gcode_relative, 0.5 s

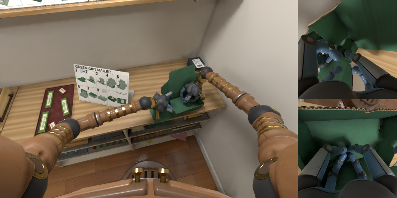R 675 -284 23, -18 29 -94, 45 87 19, 15, tips 0 -16 177, 18 0 178, 0 19 178, -15 -2 177. L 625 -132 66, 45 -59 -68, -42 53 -74, 15, tips 0 0 179, 34 0 132, 0 -34 132, -34 0 132. Base. Head 1 57. Camera 103 3 922, 54 1 -84, 2 -100 0

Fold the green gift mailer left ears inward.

T1 G91 G1 X0.1 Y-0.3 Z-0.2 A0.0 B0.0 C0.0 S41.2
T1 M100 (thumb) 0.0 -1.0 0.1
T1 M100 (ring) -5.2 1.8 1.6
T2 G91 G1 X1.9 Y-8.0 Z0.6 A-0.3 B-1.5 C2.2 S14.6
